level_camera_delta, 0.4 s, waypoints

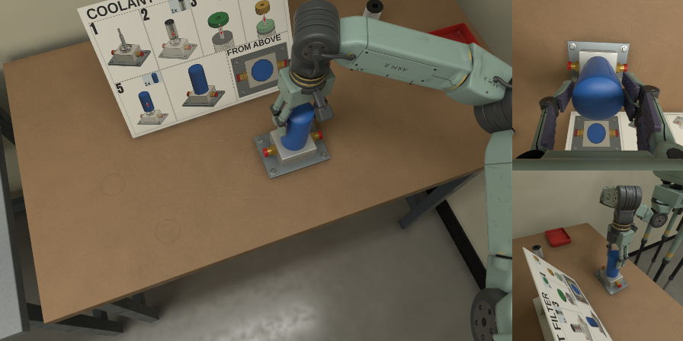R 94 737 431, 0 100 0, -93 0 -38, 69. Base. Camera 883, 1 92 39, 100 -1 0

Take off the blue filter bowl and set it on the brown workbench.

R500499500499607500500 B500500500
